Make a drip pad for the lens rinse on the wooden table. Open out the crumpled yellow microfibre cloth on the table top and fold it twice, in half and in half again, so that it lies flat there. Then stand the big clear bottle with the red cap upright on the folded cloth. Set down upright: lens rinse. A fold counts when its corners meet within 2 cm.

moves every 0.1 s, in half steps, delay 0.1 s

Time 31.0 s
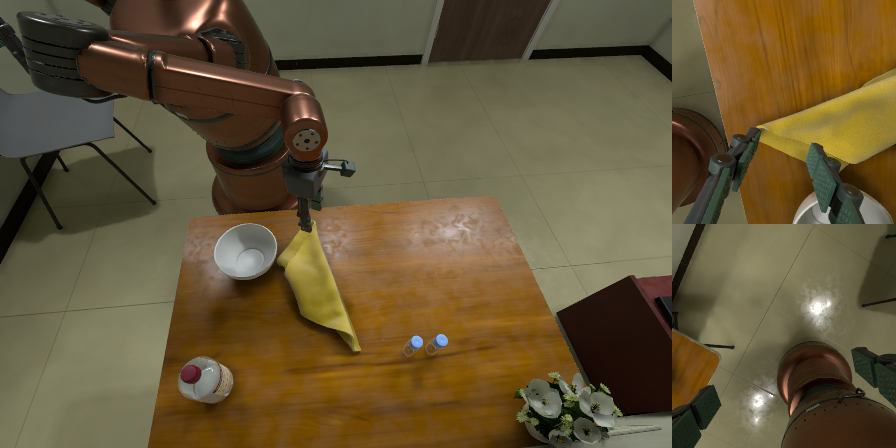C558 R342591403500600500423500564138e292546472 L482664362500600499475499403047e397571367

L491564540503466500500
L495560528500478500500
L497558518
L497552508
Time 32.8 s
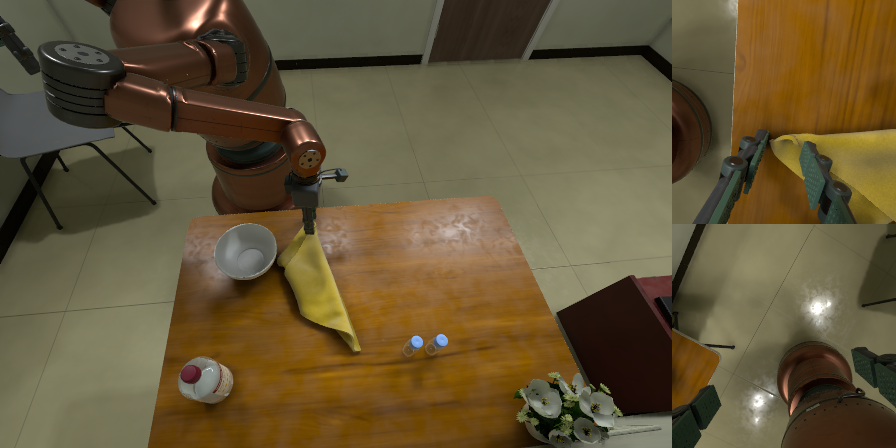C558 R341591403500600500423500564138e292546472 L480682369500600499494499400040e399579362

hold
hold
hold
hold
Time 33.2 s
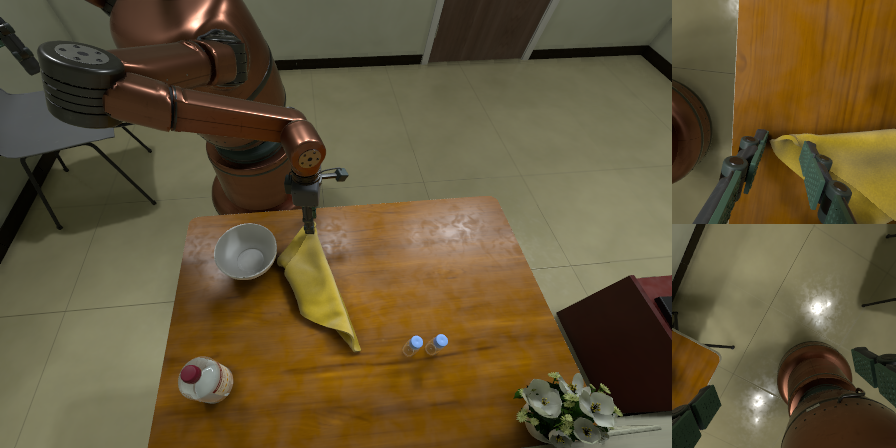C558 R342591403500600500423500564138e292546472 L480682369500600499494499400040e399578362

L500504500
L500504500502500501460
hold
hold
L500504503
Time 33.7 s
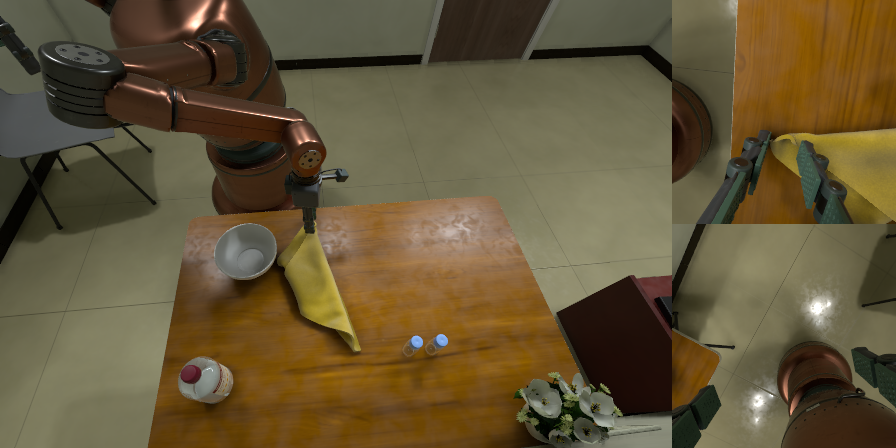C558 R342591403500600500423500564138e292546472 L480682369500600500494500400026e399579362

L500504503501500498500
hold
hold
hold
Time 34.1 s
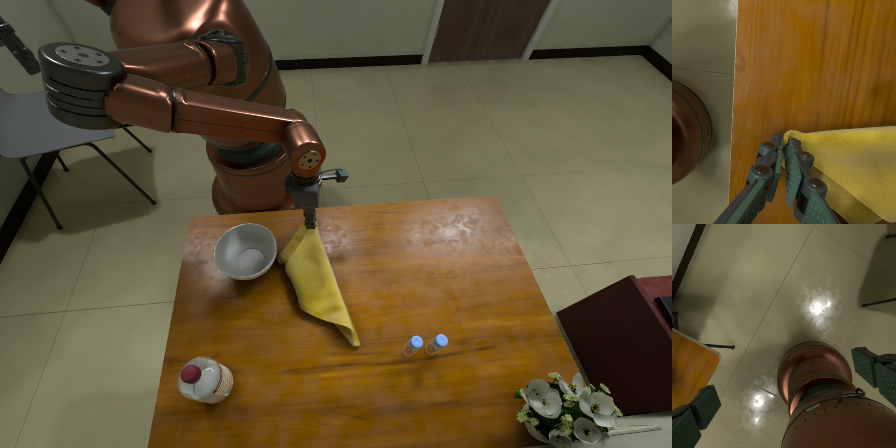C558 R342591403500600500423500564138e292546472 L481682369500600500494500400005e399579362

L499502502
hold
hold
hold
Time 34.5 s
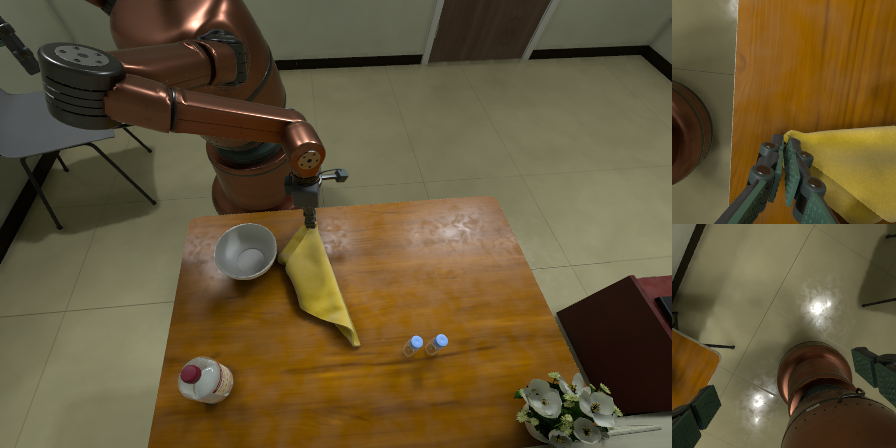C558 R342591403500600500423500564138e292546472 L481682369501600500494500400004e399579362

L502476501500502500500
L505446503502504501500
L509410504500506500500
L511386505502508501500e493454527
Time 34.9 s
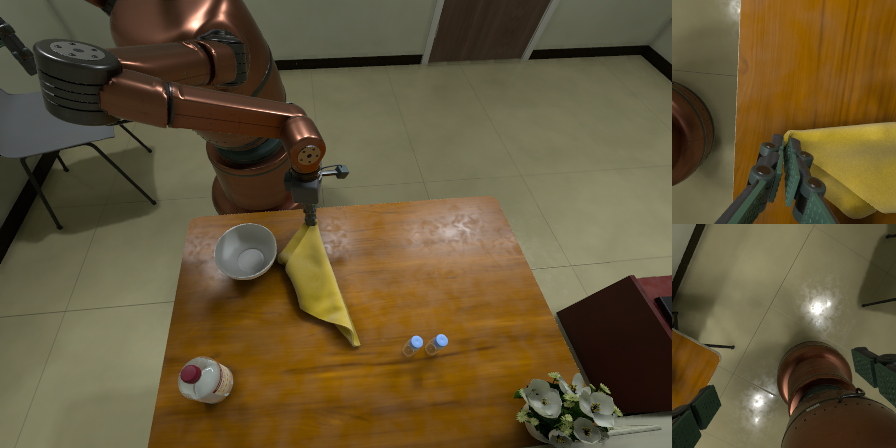C558 R342591403500600500423500564138e292546472 L481675369501600500492500400004e397576364

L514374505502508501500e490446532
L515370506502510501500
L521370508502510501500
L527370510502510501500
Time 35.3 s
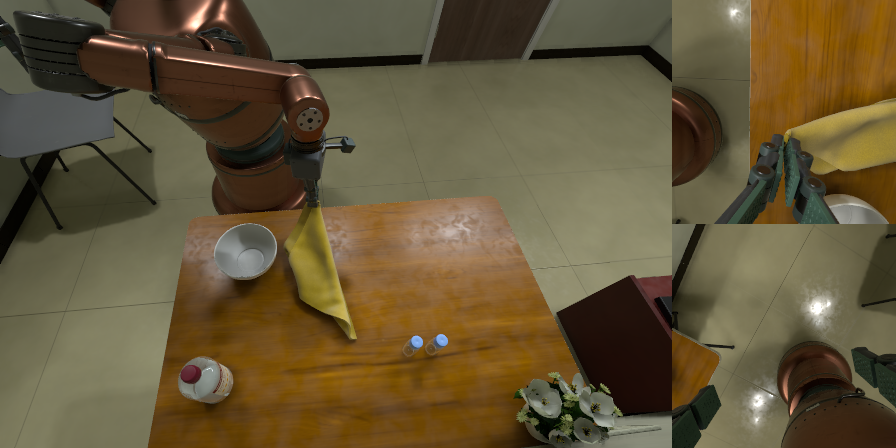C558 R342591403500600500423500564138e292546472 L483656370501600500487500401004e396569368

L535372513502510501500e527452521
L543374516502512501500e538448522
L552378517502514501500e548446522
L559382520502516501500e557448520
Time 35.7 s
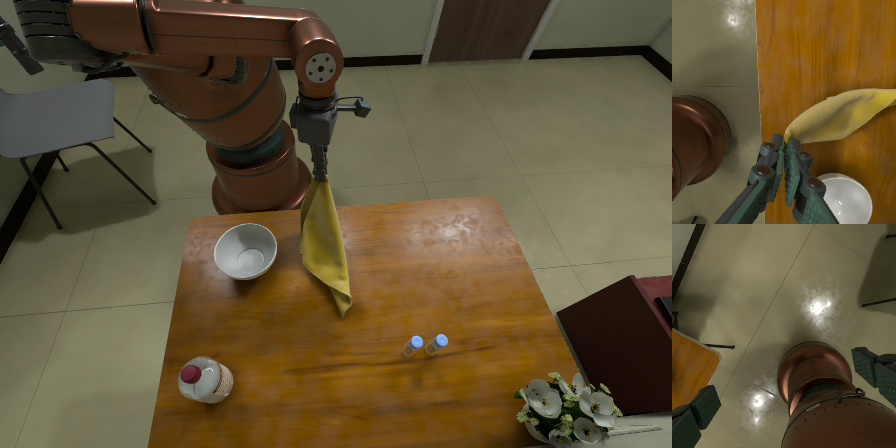C558 R342591403500600500423500564138e292546472 L489634372500600500481500402004e399561372

L567386520502516501500e565448522
L572390524500516500500e572450524
L575392526500516500500e576452527
L578394525501516498500e581470513
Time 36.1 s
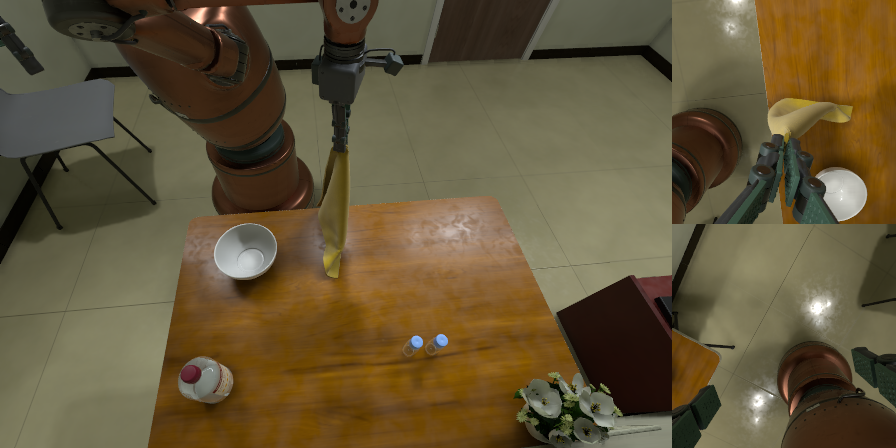C558 R342591403500600500423500564138e292546472 L502612376500600500471500404004e413550377

L580394525501516498500e587482505
L580396525501516498500
L579396524500516500500
L576398524500516500500
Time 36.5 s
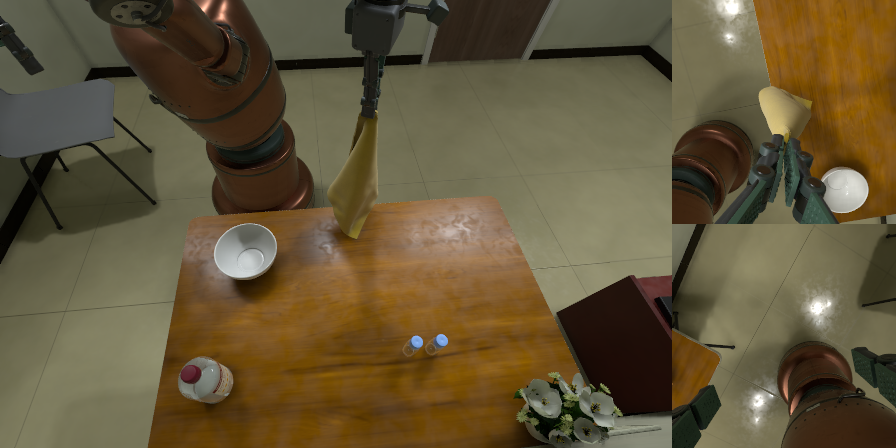C558 R342591403500600500423500564138e292546472 L516594380500600501463501407004e428546380

L567410523500514500500
L555428519500512500500e567474540
L535456510
L517478504
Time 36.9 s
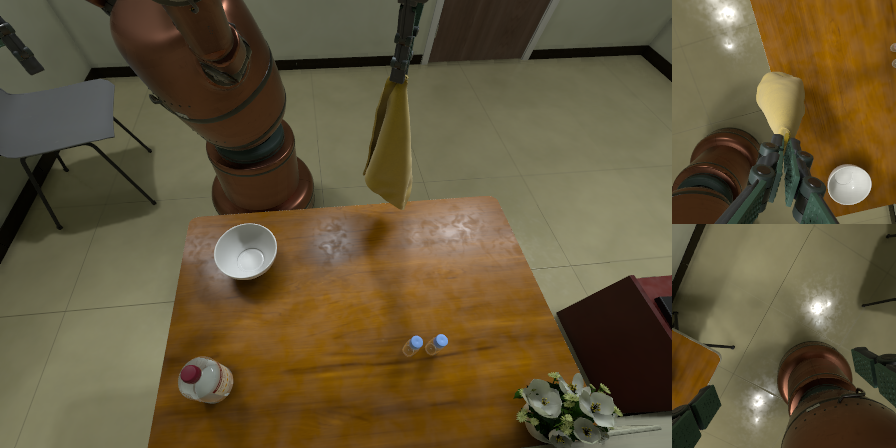C558 R342591403500600500423500564138e292546472 L525581383500600501457501410004e439542385

hold
hold
hold
L502500501500502500500
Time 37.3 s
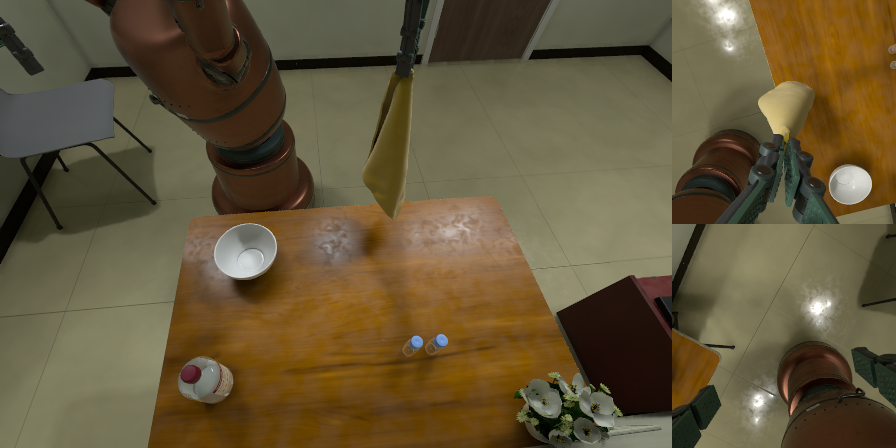C558 R342591403500600500423500564138e292546472 L526580383500600501456501410004e442541387

hold
hold
L499498502
L499498502
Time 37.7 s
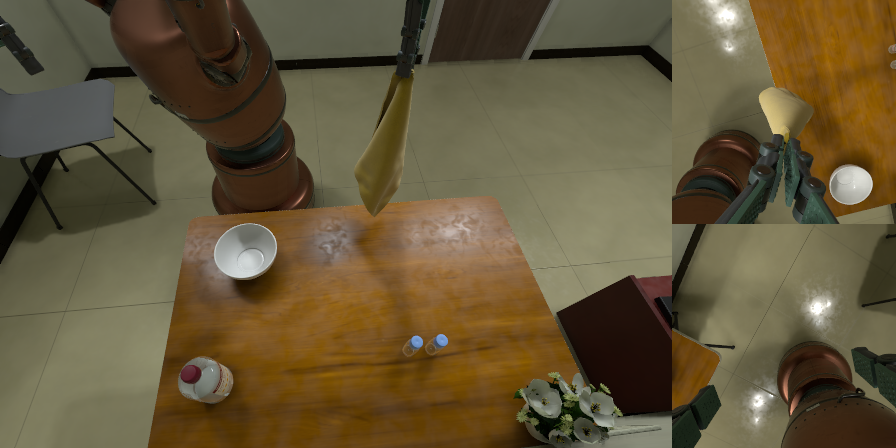C558 R342591403500600500423500564138e292546472 L527580383500600501456501410004e442541387

hold
hold
hold
hold
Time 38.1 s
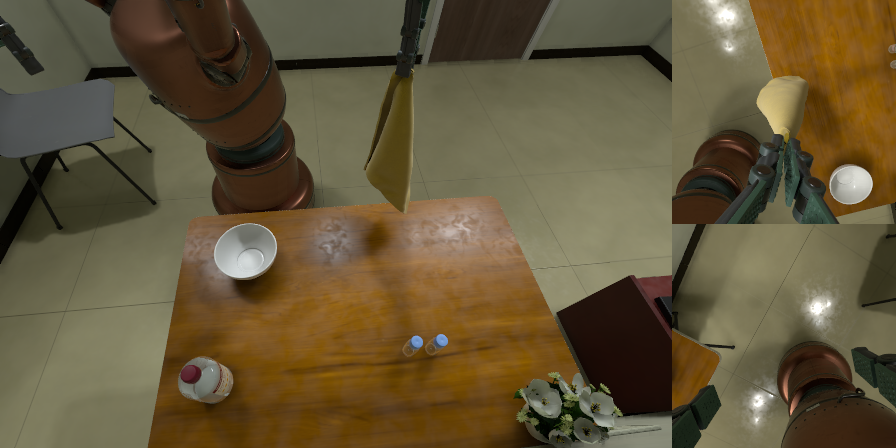C558 R342591403500600500423500564138e292546472 L527580383500600501456501410004e442541387

hold
hold
hold
hold
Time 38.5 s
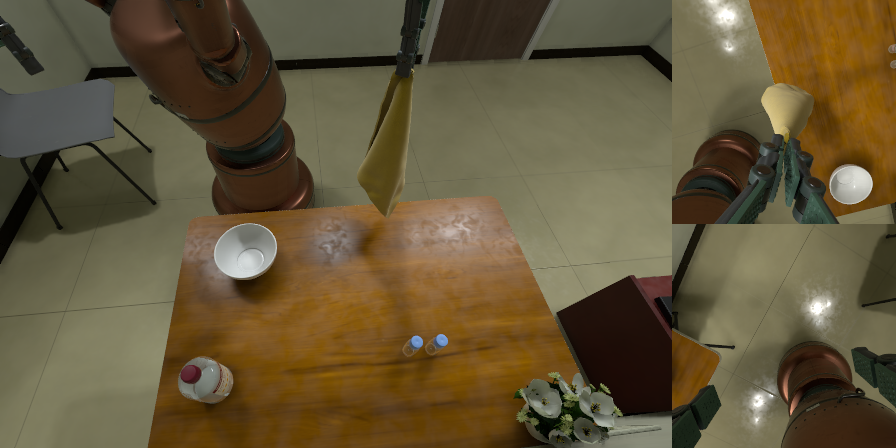C558 R342591403500600500423500564138e292546472 L527580383500600501456501410004e442541387

hold
hold
hold
hold
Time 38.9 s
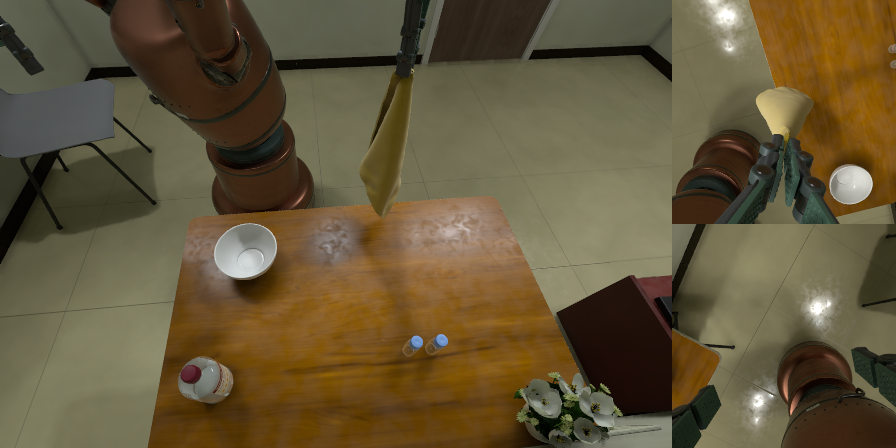C558 R342591403500600500423500564138e292546472 L527580383500600501456501410004e442541387

hold
hold
hold
hold
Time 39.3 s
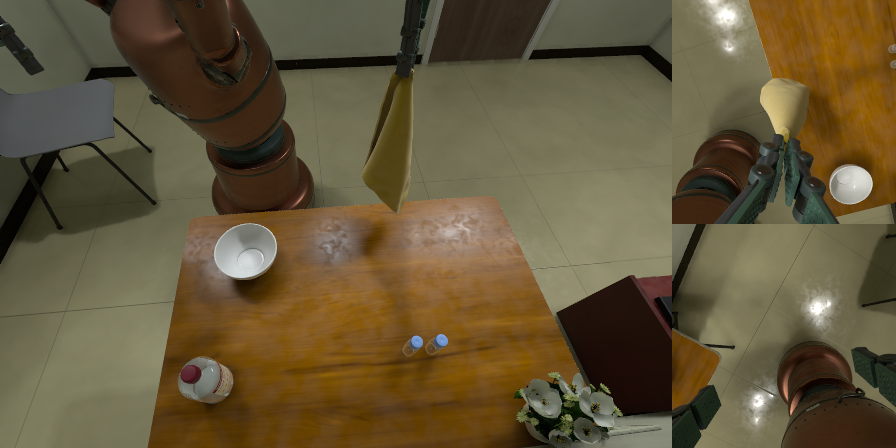C558 R342591403500600500423500564138e292546472 L527580383500600501456501410004e442541387

hold
hold
hold
hold
